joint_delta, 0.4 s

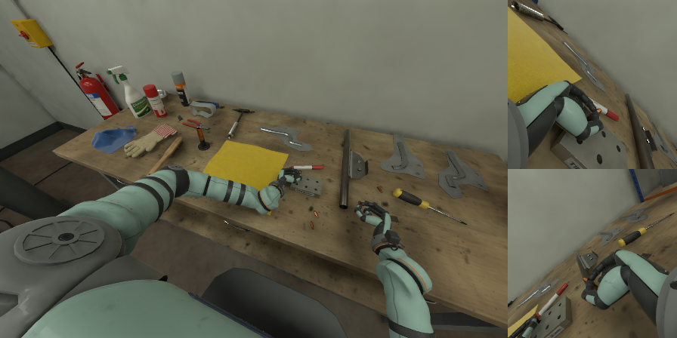R joints -8 12 -11 122 17 -38 100, 454 -164 239, 63 75 -20, 75 -65 -11, 0, tips 14 30 91, 16 45 92, 6 36 60. L joints 52 34 -82 90 -18 -62 -139, 554 29 191, 59 -80 -10, -78 -59 21, 0, tips 15 -30 91, 16 -45 92, 5 -37 60. Torso joints 327. Base. Head 22 46. Camera 90 31 708, 61 26 -75, 37 -93 -2

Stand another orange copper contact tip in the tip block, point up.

R502500501498501499501500t500501500i500499500m500500500 L494495498492491503508500t500498499i500501500m500500500 B500500500
